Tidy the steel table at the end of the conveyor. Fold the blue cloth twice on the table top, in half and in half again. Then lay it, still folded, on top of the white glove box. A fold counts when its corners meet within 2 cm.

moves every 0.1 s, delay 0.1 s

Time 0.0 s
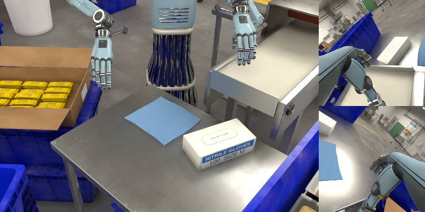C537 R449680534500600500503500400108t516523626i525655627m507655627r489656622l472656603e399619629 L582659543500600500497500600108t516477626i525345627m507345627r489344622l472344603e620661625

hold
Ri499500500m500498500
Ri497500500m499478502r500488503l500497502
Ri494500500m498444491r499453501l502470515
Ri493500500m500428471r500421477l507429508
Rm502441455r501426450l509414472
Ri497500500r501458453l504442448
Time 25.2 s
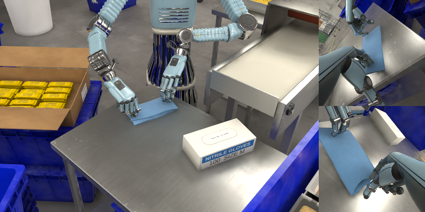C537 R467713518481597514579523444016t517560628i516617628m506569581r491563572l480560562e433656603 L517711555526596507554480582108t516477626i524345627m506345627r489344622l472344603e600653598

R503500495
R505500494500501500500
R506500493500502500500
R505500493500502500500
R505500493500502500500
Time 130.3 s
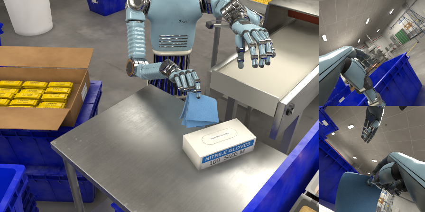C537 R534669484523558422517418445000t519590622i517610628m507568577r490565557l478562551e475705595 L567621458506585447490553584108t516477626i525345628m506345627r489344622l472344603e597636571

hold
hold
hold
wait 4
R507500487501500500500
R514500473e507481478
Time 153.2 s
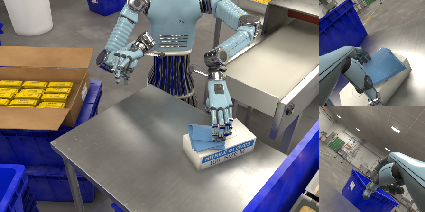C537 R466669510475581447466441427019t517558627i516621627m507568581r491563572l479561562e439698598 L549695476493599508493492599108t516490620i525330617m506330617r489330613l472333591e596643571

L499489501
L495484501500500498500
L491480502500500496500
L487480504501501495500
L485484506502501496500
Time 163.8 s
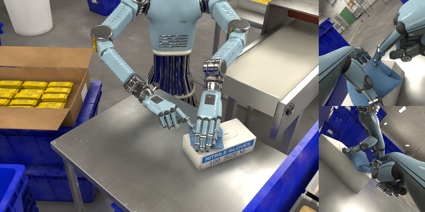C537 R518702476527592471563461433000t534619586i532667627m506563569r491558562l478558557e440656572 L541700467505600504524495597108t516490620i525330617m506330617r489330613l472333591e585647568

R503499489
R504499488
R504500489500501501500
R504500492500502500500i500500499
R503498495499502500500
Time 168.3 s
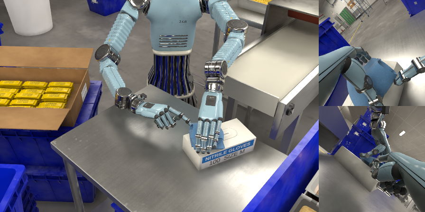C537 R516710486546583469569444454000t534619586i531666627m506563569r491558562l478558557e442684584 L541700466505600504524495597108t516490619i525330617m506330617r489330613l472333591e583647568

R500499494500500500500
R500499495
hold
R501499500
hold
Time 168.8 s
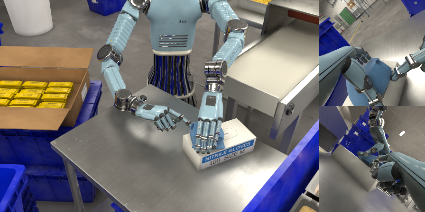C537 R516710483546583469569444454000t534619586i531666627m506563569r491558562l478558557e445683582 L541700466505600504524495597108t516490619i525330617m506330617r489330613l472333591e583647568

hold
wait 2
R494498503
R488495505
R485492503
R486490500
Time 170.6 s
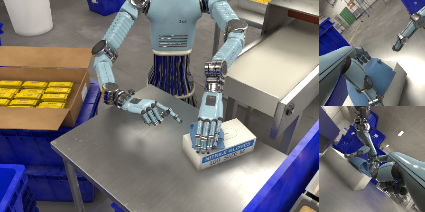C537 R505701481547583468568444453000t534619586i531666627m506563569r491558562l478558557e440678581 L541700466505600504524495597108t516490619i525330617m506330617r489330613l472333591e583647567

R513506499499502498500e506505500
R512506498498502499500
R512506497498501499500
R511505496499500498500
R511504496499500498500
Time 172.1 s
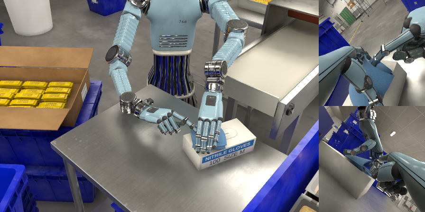C537 R519705472548579461560439449000t534619586i531666627m506563569r491558562l478558557e456682577 L541700466505600504524495597108t516490619i525330617m506330617r489330613l472333591e583647567

R502500492500505500500
R502501493500504500500
R501501496500502500500
hold
hold
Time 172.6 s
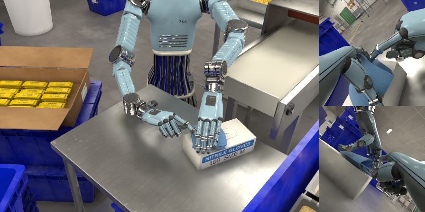C537 R520705467545579458557438446000t534619586i531666627m506563569r491558562l478558557e460681575 L541700466505600504524495597108t516490619i525330617m506330617r489330613l472333591e583647567

hold
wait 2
R499502499500501500500
R498504497500502500500
R496503497
R494501497500501500500
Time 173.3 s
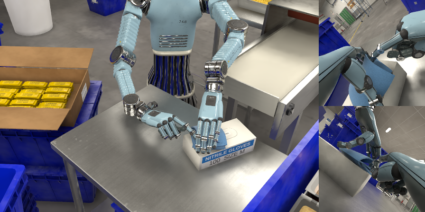C537 R519707466544579457556438445000t534619586i531666627m506563569r491558562l478558557e460681575 L541700466505600504524495597108t516490619i525330617m506330617r489330613l472333591e583647567

R492500498
R492500499
R490500499
R489498499
R488497499
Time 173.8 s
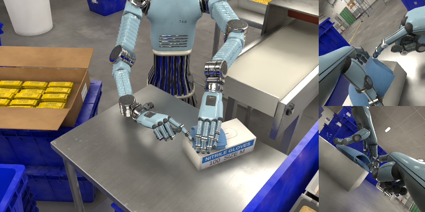C537 R515707465544579457556438444000t534619586i531666627m506563569r491558562l478558557e460681575 L541700466505600504524495597108t516490619i525330617m506330617r489330613l472333591e583647567

R487497500500499501500
R486495503500498501500
R486492507501497501500
R485490511502496501500
R486490514502495502500e475494505
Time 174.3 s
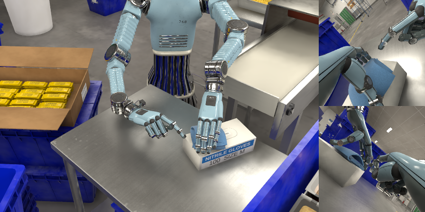C537 R507704467544580459558440445000t534619586i531666627m506563569r491558562l478558557e455679576 L541700466505600504524495597108t516490619i525330617m506330617r489330613l472333591e583647567

R489491518501494502500e474494506
R492492519501494501500e477497507
R496496512501496501500
R499499504 L500499500
hold
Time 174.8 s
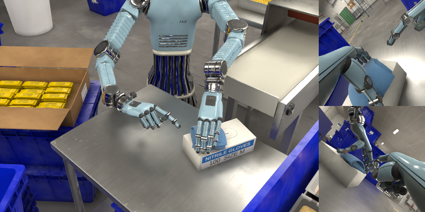C537 R503701475545582464565443449000t534619586i531666627m506563569r491558562l478558557e442677579 L541700466505600504524495597108t516490619i525330617m506330617r489330613l472333591e583647567

hold
hold
hold
R509495507501500501500
R518491513502500502500
R522492514502500503500
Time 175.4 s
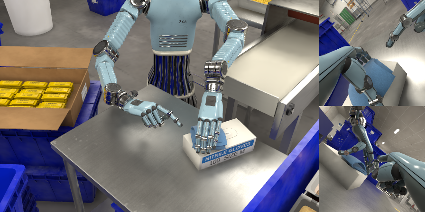C537 R505699477544583466565444449000t534619586i531666627m506563569r491558562l478558557e441677580 L541700465505600504524495597108t516490619i525330617m506330617r489330613l472333591e582647567

R523496512502499503500
R523499509502499503500
R521502507502500502500
R515504502501500501500
R508507498
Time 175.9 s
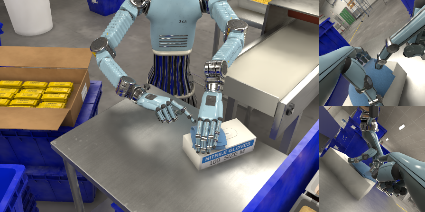C537 R517699482540586469568450447000t534619586i531666627m506563569r491558562l478558557e438674580 L541700466505600504524495597108t516490619i525330617m506330617r489330613l472333591e582647567

R504507495
R502506493500501500500
R502505493
R501504493500501500500
R501503493500502500500
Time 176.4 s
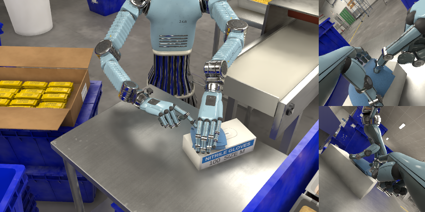C537 R519703478540586469568450446000t534619586i531666627m506563569r491558562l478558557e444676578 L541700466505600504524495597108t516490619i525330617m506330617r489330613l472333591e582647567

R501502492
R501502492500502501500
R501501491
R500501491500502500500i501500501
R501501491500502500500
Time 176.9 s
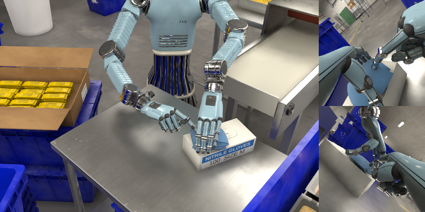C537 R519704473538587468566450444000t534619586i532667626m506563569r491558562l478558557e449676576 L541700466505600504524495597108t516490619i525330617m506330617r489330613l472333591e582647567

R501500490500503500500i500500501
R501500489500503500500 Li500500501
R500501489500503501500
R501501490500503501500i499499501 Li500501501
R501499491
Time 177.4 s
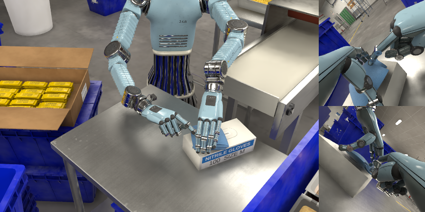C537 R520704468537587466564450441000t534619586i532668627m506563569r491558562l478558557e455675573 L541700466505600504524495597108t516490619i525329618m506330617r489330613l472333591e582647567

R499498491500502500500i499499500
R497495493 Li501501500
R495492496
R490491500499500499500
R486492503498499498500e485500503 Li500499500
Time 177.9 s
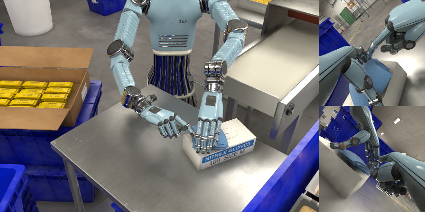C537 R518702464536587466562450440000t534619586i531666627m506563569r491558562l478558557e459672571 L541700466505600504524495597108t516490619i525330618m506330617r489330613l472333591e582647567

R482494506497499498500i501500500e481503506
R480496509498498498500
R479497513498496497500
R480500515498495497500
R482503516498495498500
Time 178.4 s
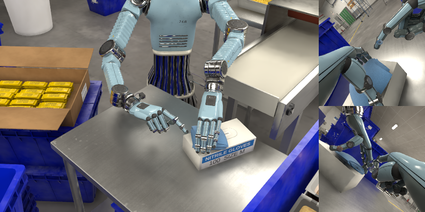C537 R508700469542583463563445445000t534619586i532666627m506563569r491558562l478558557e449674575 L541700466505600504524495597108t516490619i525329618m506330617r489330613l472333591e582647567

R485503516499495498500
R491502511
R498501504500498500500
R501499501500499500500
hold
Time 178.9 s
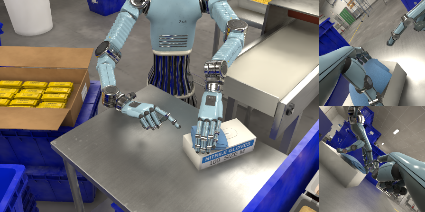C537 R503701474545582465565443450000t534619586i532666627m506563569r491558562l478558557e444677579 L541700466505600504524495597108t516490619i525329618m506330617r489330613l472333591e582647567

R499500500
hold
hold
hold
L499498502
L499498503
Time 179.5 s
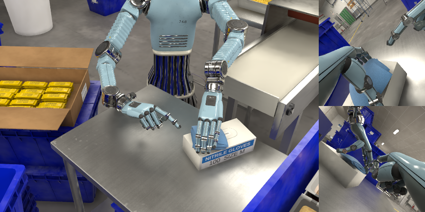C537 R503701474545582465565443450000t534619586i532666627m506563569r491558562l478558557e444677579 L541700466505600504524495597108t516490619i525329618m506330617r489330613l472333591e583647567

L499498503
L499498504
L499499504
L498499504
hold
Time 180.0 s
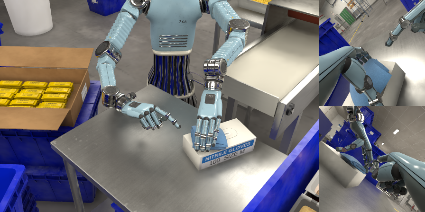C537 R503701474545582465565443450000t534619586i532666627m506563569r491558562l478558557e444677579 L541699467505600504524495597108t516490619i525329618m506330617r489330613l472333591e585647568

L500499501
L501497498
L502494496
L501489498
L501485500
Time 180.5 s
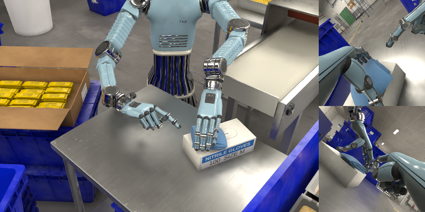C537 R503701474545582465565443450000t534619586i532666627m506563569r491558562l478558557e444677579 L541698467505600504524495597108t516490619i525329618m506330617r489330613l472333591e584646568

L502481501
L503478502
L505477505
L505479507
L504487505
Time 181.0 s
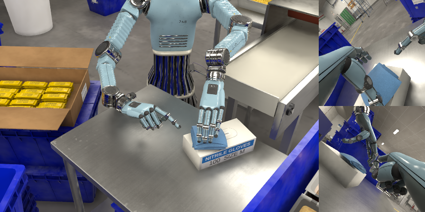C537 R503701474545582465565443450000t534619586i532666627m506563569r491558562l478558557e444677579 L542688468505600504524495597108t516490619i525329618m506330617r489330613l472333591e587641568

L501495502
hold
hold
L498510495
L496520490
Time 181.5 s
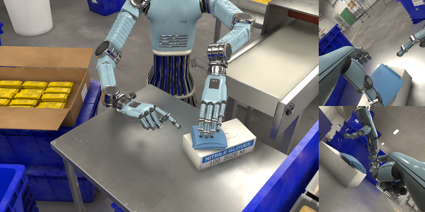C537 R503701474545582465565443450000t534619586i532666627m506563569r491558562l478558557e444677579 L543684469505600504524495597108t516490619i525329618m506330617r489330613l472333591e589640569

R500500500 L495525492
L496524496
L498521499
L499517500e498505500
L499509503
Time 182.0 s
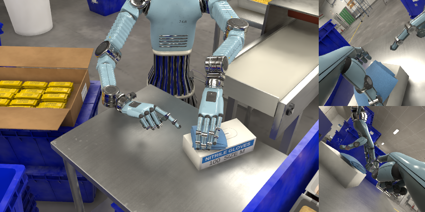C537 R503701474545582465565443450000t534619586i532666627m506563569r491558562l478558557e444677579 L541696465505600504524495597108t516490619i525329618m506330617r489330613l472333591e582646567

L498503506500500500500
L499501507
L499500506
L497499505
L497499504
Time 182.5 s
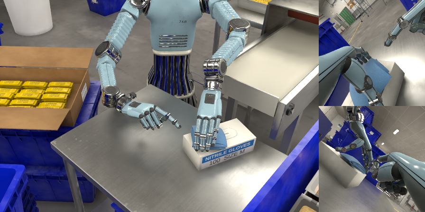C537 R503701474545582465565443450000t534619586i532666627m506563569r491558562l478558557e444677579 L540699468505600504524495597108t516490619i525329618m506330617r489330613l472333591e585646568

L499500503
L500500501
L501500497
L500499494
L500496494
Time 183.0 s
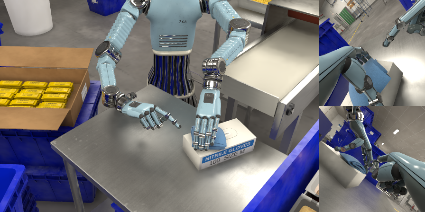C537 R503701474545582465565443450000t534619586i532666627m506563569r491558562l478558557e444677579 L540699468505600504524495597108t516490619i525329618m506330617r489330613l472333591e585646568

L501492495
L502487496
L502482498
L503479502
L505479504
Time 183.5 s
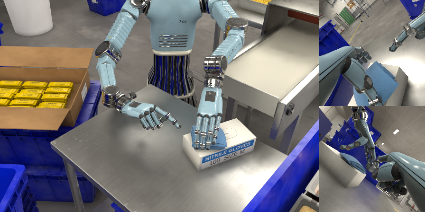C537 R503701474545582465565443450000t534619586i532666627m506563569r491558562l478558557e444677579 L540694466505600504524495597108t516490619i525329618m506330617r489330613l472333591e582644567

L506479507
L506481509
L504489506
L501496502
hold
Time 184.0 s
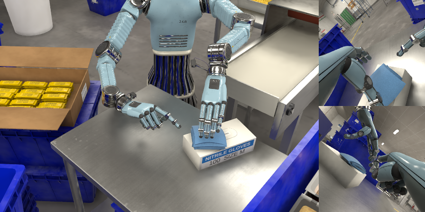C537 R503700474545582465565443450000t534619586i532666627m506563569r491558562l478558557e444677579 L543684469505600504524495597108t516490619i525329618m506330617r489330613l472333591e588639569

L500500501
R498498502 L500498501
R491492506502501502500 L500491502
R482485512503503504500 L499482503
R477480516503504505500 L497476506
